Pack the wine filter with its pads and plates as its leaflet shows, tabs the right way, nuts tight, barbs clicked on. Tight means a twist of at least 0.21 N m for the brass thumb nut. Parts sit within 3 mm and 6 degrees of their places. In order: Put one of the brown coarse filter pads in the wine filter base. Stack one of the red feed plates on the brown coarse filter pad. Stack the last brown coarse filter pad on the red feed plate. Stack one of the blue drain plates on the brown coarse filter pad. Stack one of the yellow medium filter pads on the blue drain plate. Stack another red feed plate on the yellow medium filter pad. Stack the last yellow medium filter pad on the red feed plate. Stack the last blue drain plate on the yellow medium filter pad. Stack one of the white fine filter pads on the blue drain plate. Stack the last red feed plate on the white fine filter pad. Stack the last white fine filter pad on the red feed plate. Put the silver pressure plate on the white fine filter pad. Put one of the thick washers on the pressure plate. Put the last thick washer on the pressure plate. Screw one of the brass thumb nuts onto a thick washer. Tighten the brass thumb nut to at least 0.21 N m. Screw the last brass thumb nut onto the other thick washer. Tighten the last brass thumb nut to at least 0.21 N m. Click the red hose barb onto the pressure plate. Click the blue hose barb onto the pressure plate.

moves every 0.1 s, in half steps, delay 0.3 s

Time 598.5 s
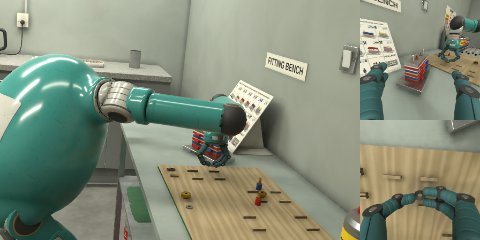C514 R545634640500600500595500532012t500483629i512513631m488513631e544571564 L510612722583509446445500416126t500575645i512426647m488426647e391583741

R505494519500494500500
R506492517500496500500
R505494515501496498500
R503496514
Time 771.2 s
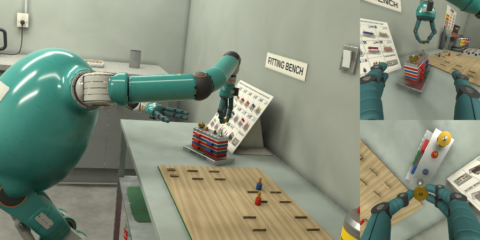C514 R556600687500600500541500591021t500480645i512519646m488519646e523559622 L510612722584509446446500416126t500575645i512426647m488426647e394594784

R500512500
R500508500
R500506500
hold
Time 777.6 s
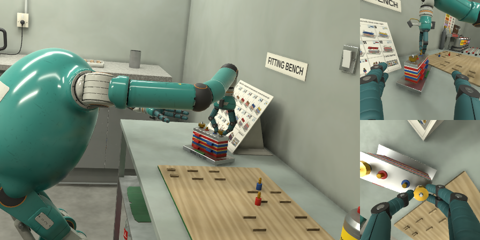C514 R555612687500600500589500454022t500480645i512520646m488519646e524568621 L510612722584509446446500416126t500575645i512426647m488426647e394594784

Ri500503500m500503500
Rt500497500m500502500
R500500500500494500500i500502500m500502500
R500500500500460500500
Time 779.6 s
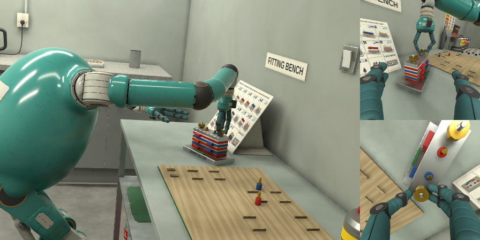C514 R555612686500600500540500591028t500478646i512523647m488523647e524567620 L510612722584509446446500416126t500575645i512426647m488426647e394594784

Rt500507497i500495498m500494498
Rt500508497i500494498m500493498
R500498500500506500500
R500498500500542500500
R500500500500582500500t500506498i500496499m500495498
R499500502500602500500t500505499m500495499
R499500502500608500500m500496499
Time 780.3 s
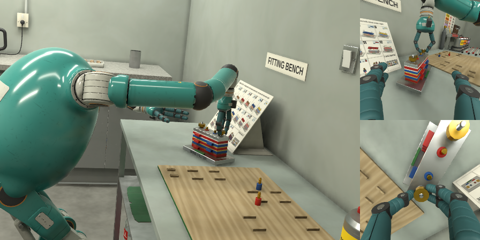C514 R555612687500600500542500591022t500481645i512520646m488521646e524567620 L510612722584509446446500416126t500575645i512426647m488426647e394594784

R499500502500610500500e502498501
R499500502500610500500t500507498i500495499m500495499
R500500500500610500500
R500498500500604500500t500505498i500496499
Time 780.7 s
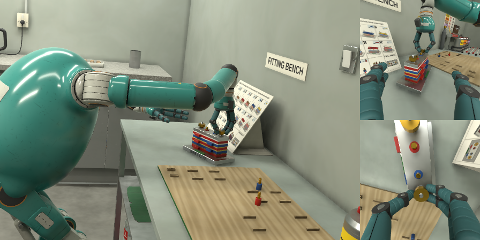C514 R555612687500600500590500543022t500481645i512520646m488520646e524568620 L510612722584509446446500416126t500575645i512426647m488426647e394594784

R500500500500568500500t500502499i500498499m500498499
R500500500500526500500t500499500i500501500m500501500
Rt500498500i500502500m500502500
R500500500500500500500t500497500i500503500m500504500
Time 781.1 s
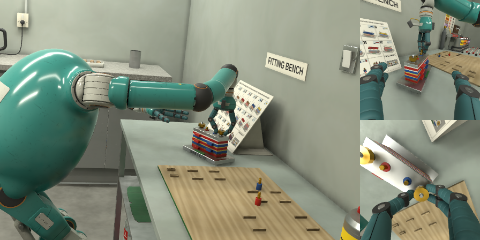C514 R555612687500600500594500465022t500481645i512520646m488520647e524568621 L510612722584509446446500416126t500575645i512426647m488426647e394595784

R500500500t500496500i500504500m500505500
Rt500495500i500504500m500503500
Rt500496500
R500500500500496500500
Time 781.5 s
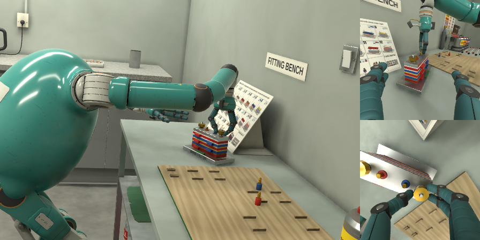C514 R555612687500600500589500454027t500478645i512522646m488523647e524568621 L510612722584509446446500416126t500575645i512426647m488426647e394595784

R501500498500460500500
R501500498500418500500e499492497
R501500498500396500500
R500500500500392500500
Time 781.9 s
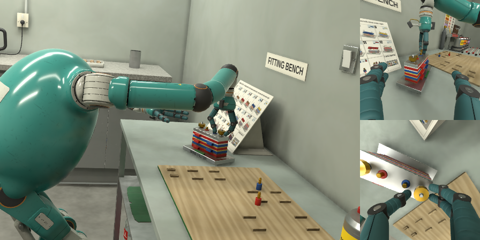C514 R555612687500600500591500459034t500474645i512526646m488525647e524568621 L510612722584509446446500416126t500575645i512426647m488426647e394595784

R499504497500390500500
R501500498500390500500
R501500498500390500500e501492498
R500498500500396500500
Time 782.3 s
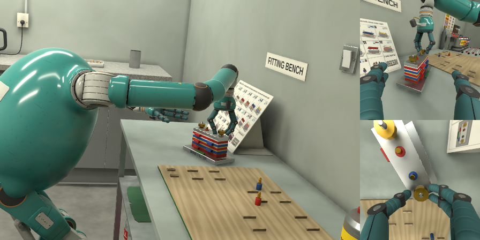C514 R555612687500600500595500533035t500474645i512526646m488525647e524568621 L510612722584509446446500416126t500575645i512426647m488426647e394594784

R500498500500432500500
R500500500500474500500
hold
Rt500503500i500497500m500497500
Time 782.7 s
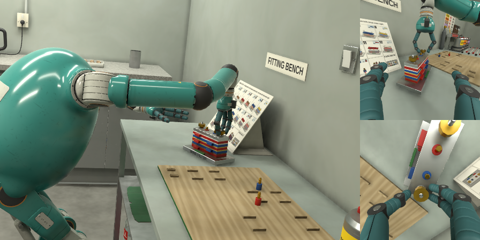C514 R555612687500600500545500589035t500474645i512526646m488525647e524567620 L510612722584509446446500416126t500575645i512426647m488426647e394594784

Rt500505500i500495500m500495500
Rm500495500
Rt500505500i500495500m500495500
Rt500504500i500495500m500496500
Rt500502499i500499499m500498499
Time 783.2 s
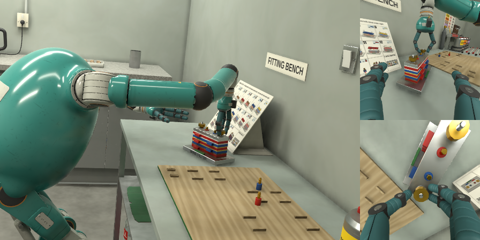C514 R555612687500600500541500591030t500476645i512523646m488523647e524567620 L510612722584509446446500416126t500575645i512426647m488426647e394594784

Rt500504498i500497499m500495498
Rt500505498
R500498500500504500500t500506498i500495499m500494498
R500498500500540500500
R500498500500582500500
R497498501500604500500
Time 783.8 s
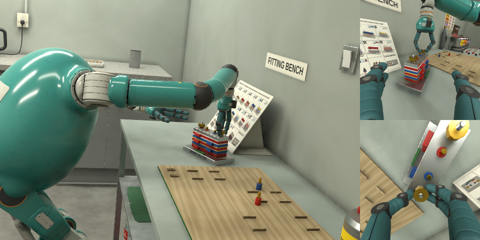C514 R555612687500600500541500591022t500480645i512519646m488520646e524567620 L510612722584509446446500416126t500575645i512426647m488426647e394594784

R497498501500610500500e500498500
R497498501500610500500
R499498502500610500500t500506498m500493498
R499500502500608500500t500507498i500494498
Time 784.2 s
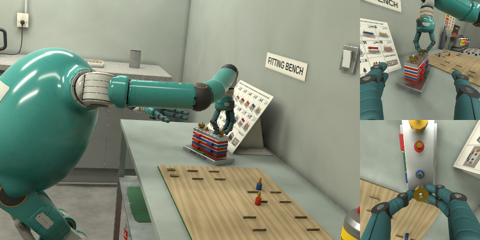C514 R555612687500600500585500552022t500481645i512519646m488520646e524568620 L510612722584509446446500416126t500575645i512426647m488426647e394594784

R498500499500604500500t500506498i500495498m500494498
R498498499500570500500t500502499i500498499m500498499e501498498
Rt500499500i500501500m500501500
R498498499500504500500t500497500i500502500m500502500
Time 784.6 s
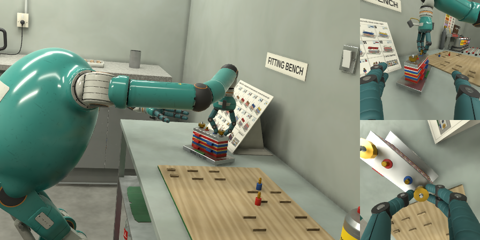C514 R555612687500600500597500474021t500481645i512519646m488520646e524568621 L510612722584509446446500416126t500575645i512426647m488426647e394594784

Rt500496500i500503500m500503500
Rt500496500i500504500m500504500
Rt500497500
Rt500498500
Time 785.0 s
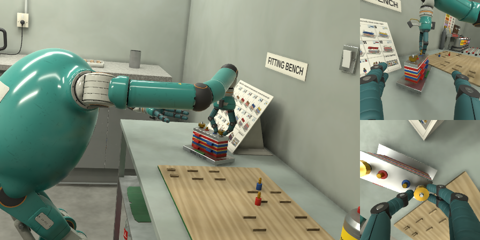C514 R555612687500600500589500454026t500479645i512522647m488522646e524568621 L510612722584509446446500416126t500575645i512426647m488426647e394594784

R501502498500496500500t500498500
R501502498500460500500i500501500
R501500498500418500500t500498501
R500500500500396500500
R500500500500390500500
